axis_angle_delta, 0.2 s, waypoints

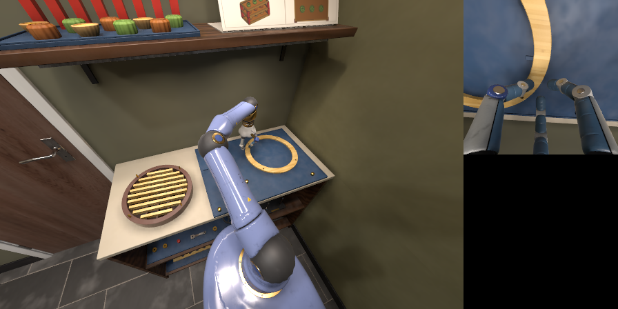R 595 -169 919, -1 0 -100, 41 91 0, 26, tips 0 -21 147, 18 11 147, -18 11 146. Base. Camera 16 124 1531, 65 -23 -73, -33 -94 0

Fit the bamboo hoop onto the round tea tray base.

position: 0.4 -0.8 -1.9; rotation: -0.15 -0.34 0.93 1.4; gripper: 2.6; thumb: 0.0 0.0 0.0; index: 0.0 0.0 0.0; middle: 0.0 0.0 0.0
base: 0.0 0.0 0.0
